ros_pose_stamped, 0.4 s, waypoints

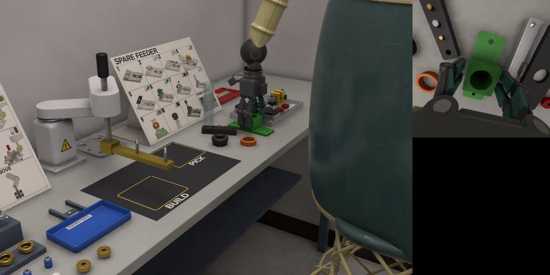R 556 -392 889, 0 0 -100, -8 -100 0, 72. Base. Camera -132 960 1449, 50 -78 -38, -84 -54 0
pose: {position: {x: 0.5565, y: -0.3919, z: 0.8887}, orientation: {x: 0.999, y: -0.039, z: 0.000, w: 0.001}}
gripper: {position: 0.0719}
base: {forward: 0.0000, left: 0.0000, turn_left: 0.000}

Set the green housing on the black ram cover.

pose: {position: {x: 0.5564, y: -0.3914, z: 0.8881}, orientation: {x: 0.999, y: -0.038, z: 0.000, w: 0.000}}
gripper: {position: 0.0439}
base: {forward: 0.0000, left: 0.0001, turn_left: 0.000}
